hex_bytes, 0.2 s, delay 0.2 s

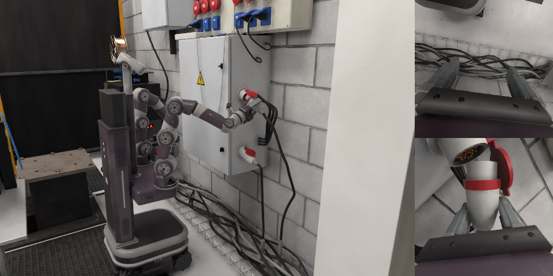R 262 286 1589, 76 -35 54, 2 -82 -57, 54. L -245 667 1942, 2 100 1, -51 0 86, 94. Camera 1271, -1 28 96, 100 2 0

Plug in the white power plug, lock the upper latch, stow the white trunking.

8187C87E982480B778873800800800800800800000
